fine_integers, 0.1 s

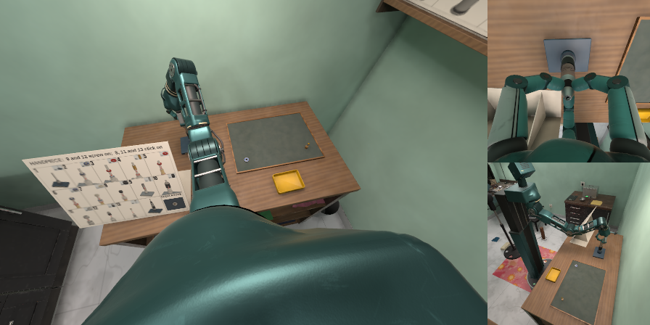R 669 24 981, 0 -1 -100, -62 -79 1, 14, tips 0 -16 136, 12 7 136, -13 7 136. Base. Camera 98 -25 1493, 48 -19 -86, -36 -93 0
66866,2368,98104,29618,-10278,51,1353,0,-1620,13583,1227,709,13573,-1283,741,13552,0,0,0

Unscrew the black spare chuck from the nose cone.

66862,2388,98181,31318,-2663,-25,34,0,-569,12873,-143,-124,12470,88,-43,12556,2,3,-1
